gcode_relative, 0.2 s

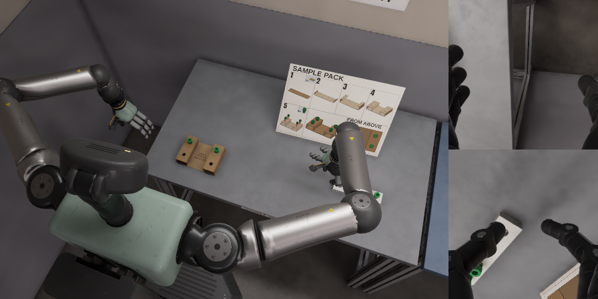R 545 -462 86, 2 2 -100, 75 66 3, 36, tips 0 -27 145, 23 96 135, 0 26 146, -23 101 130. L 475 309 122, -1 -15 -99, 5 99 -15, 116, tips 0 67 145, 23 -66 147, 0 -66 146, -23 -66 146. Base. Camera -99 -364 1348, 43 21 -88, 36 -93 -5

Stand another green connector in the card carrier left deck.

T1 G91 G1 X2.0 Y-45.4 Z3.5 A-0.5 B0.5 C-1.8 S36.4
T2 G91 G1 X0.0 Y0.0 Z0.0 A0.0 B0.0 C0.0 S115.9
